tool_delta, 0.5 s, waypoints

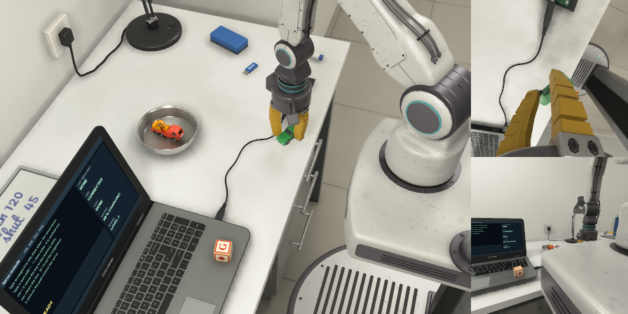R 99 1005 919, 0 100 0, 97 0 24, 36. Camera 1072, -2 77 64, 100 3 0

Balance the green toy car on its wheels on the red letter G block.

R364385485500500516488
